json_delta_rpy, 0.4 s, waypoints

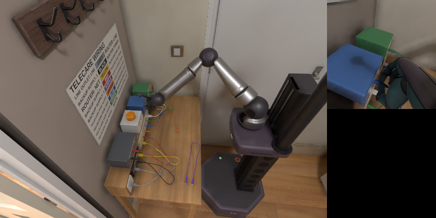R 673 -144 953, 43 1 -90, 3 -100 0, 0, tips 16 36 107, 19 55 109, 7 45 63, -10 43 56, -22 42 51. Base. Camera 394 685 1845, 14 -67 -73, -99 -13 -6

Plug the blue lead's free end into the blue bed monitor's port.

{"arm": {"position": {"x": 1.8, "y": 1.9, "z": 0.0}, "rotation": {"roll": 0.0, "pitch": -0.1, "yaw": 0.2}, "grip": 0.05, "thumb": {"thumb_x": -0.1, "thumb_y": -5.2, "thumb_z": 0.8}, "index": {"index_x": -0.6, "index_y": 4.2, "index_z": 0.1}, "middle": {"middle_x": 0.0, "middle_y": -0.2, "middle_z": 0.7}, "ring": {"ring_x": -0.2, "ring_y": 0.1, "ring_z": -0.1}, "little": {"little_x": 0.5, "little_y": -0.5, "little_z": 0.7}}, "base": {"forward": 0.1, "left": 0.0, "turn_left": 0.0}}
